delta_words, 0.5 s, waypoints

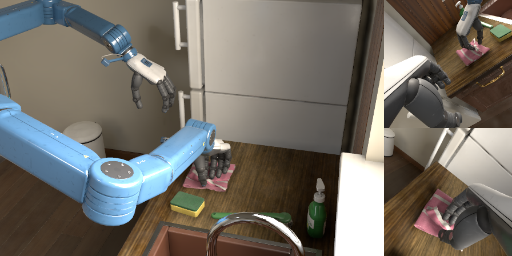R 6 969 1281, 0 100 -1, 29 1 96, 25, tips 21 43 177, 30 90 178, 6 90 178, -18 91 173, -39 93 155. L -184 832 1550, 0 100 0, -95 0 30, 80, tips 21 -16 177, 30 -117 178, 5 -117 178, -18 -118 173, -39 -121 155. Camera 1001, -2 52 86, 100 4 0

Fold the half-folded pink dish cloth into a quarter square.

R left 33 up 4 near 11 tipnear 14 tipleft 4 open 2t500500500i500501500m500501500r500501500l500500500 L left 1 away 1 close 1t500500500i500500500m500500500r500500500l500501500
